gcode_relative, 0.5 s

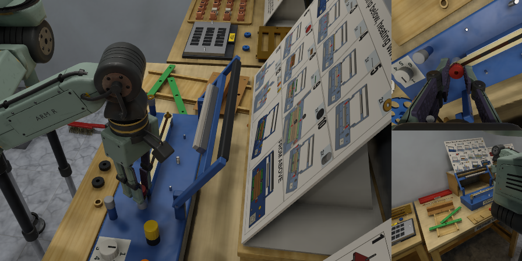R 599 -351 116, -2 0 -100, 49 87 -1, 22. Base. Camera 793 -822 660, -13 76 -64, 99 14 -4

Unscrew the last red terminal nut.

G91 G1 X0.0 Y0.0 Z0.0 A0.0 B0.0 C0.0 S35.6
